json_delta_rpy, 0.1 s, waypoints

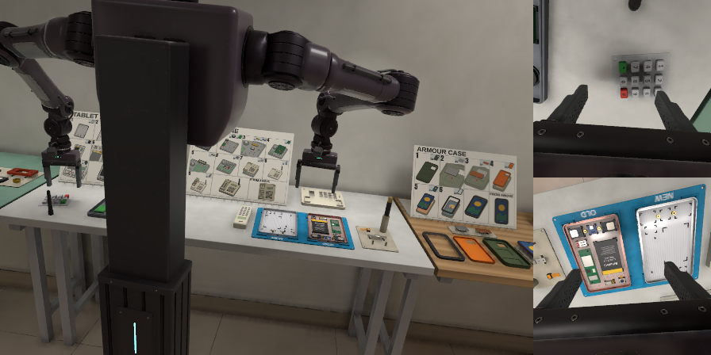R 441 -323 953, 0 0 -100, 0 100 0, 110. L 363 559 850, 0 -1 -100, -28 96 -1, 89. Base. Camera -749 -330 1400, 93 14 -34, 18 -98 9

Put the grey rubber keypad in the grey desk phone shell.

{"right": {"position": {"x": 0.2, "y": 0.0, "z": 0.4}, "rotation": {"roll": 0.0, "pitch": -0.1, "yaw": 0.0}}, "left": {"position": {"x": -8.0, "y": 21.1, "z": -14.5}, "rotation": {"roll": -0.1, "pitch": 0.1, "yaw": 5.5}}, "base": {"forward": 0.6, "left": 0.0, "turn_left": 0.0}}
